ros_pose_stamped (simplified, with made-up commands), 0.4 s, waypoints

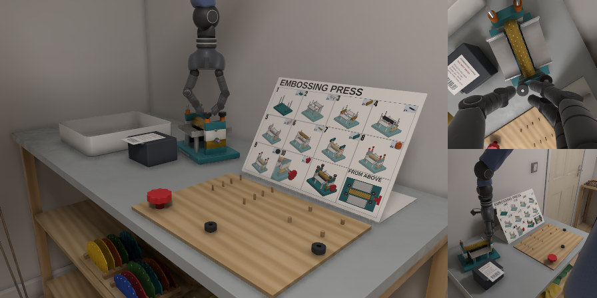R 759 -42 171, 0 0 -100, 82 -57 0, 23, tips 0 -24 176, 15 22 178, -15 22 178. Base. Camera 107 -975 389, 58 76 -29, 79 -61 0
pose: {position: {x: 0.7594, y: -0.0421, z: 0.1709}, orientation: {x: 0.886, y: 0.464, z: -0.001, w: 0.001}}
gripper: {position: 0.0234}
thumb: {thumb_x: 0.0000, thumb_y: -0.0238, thumb_z: 0.1763}
index: {index_x: 0.0152, index_y: 0.0221, index_z: 0.1779}
middle: {middle_x: -0.0152, middle_y: 0.0220, middle_z: 0.1777}
base: {forward: 0.0000, left: 0.0000, turn_left: 0.000}

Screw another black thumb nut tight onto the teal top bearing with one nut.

pose: {position: {x: 0.7597, y: -0.0416, z: 0.1645}, orientation: {x: 0.888, y: 0.459, z: -0.001, w: 0.000}}
gripper: {position: 0.0151}
thumb: {thumb_x: 0.0000, thumb_y: -0.0198, thumb_z: 0.1763}
index: {index_x: 0.0152, index_y: 0.0171, index_z: 0.1779}
middle: {middle_x: -0.0152, middle_y: 0.0180, middle_z: 0.1777}
base: {forward: 0.0000, left: 0.0001, turn_left: 0.001}
